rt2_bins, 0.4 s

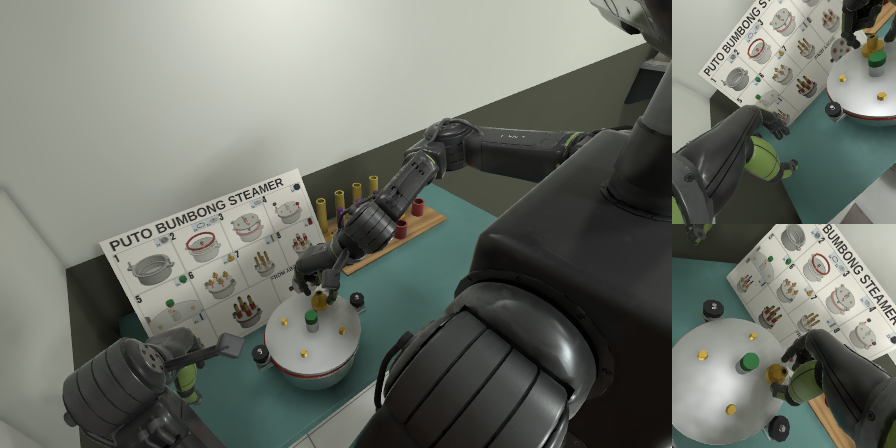R 389 111 939, 0 0 -100, 93 37 0, 21, tips 15 22 124, 15 73 125, 6 44 74, -10 40 66, -21 39 59. L 369 369 972, 0 0 -100, -93 36 0, 41, tips 15 -19 124, 23 -75 125, 6 -75 125, -10 -40 66, -22 -39 60. Base. Camera 11 356 1470, 61 -49 -62, -66 -75 -6

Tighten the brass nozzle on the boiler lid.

0 128 127 128 127 128 178 199 128 128 128 128 128 128 128 128 128 128 128 128 128 128 128 128 128 128 128 128 128 147 128 128 128 128 128 128 128 128 128 128 128 128 128 128 128 128 128 128
